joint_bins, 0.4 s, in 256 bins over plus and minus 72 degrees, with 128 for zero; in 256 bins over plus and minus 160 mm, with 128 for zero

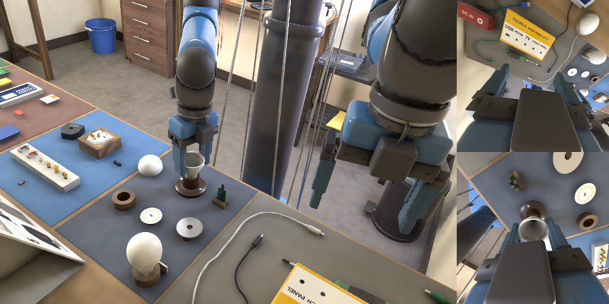R joints -19 -6 98 0 -92 -40, 378 -111 77, 0 0 -100, 86 -51 0, 57. L joints -3 32 82 0 -115 3, 610 192 281, 0 0 -100, 0 -100 0, 94. Torso joints 830. Base. Camera 949 105 570, -78 -19 -60, -30 95 9

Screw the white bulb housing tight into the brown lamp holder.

128 128 128 128 128 207 137 128 128 128 128 128 128 255 128 128 128 128
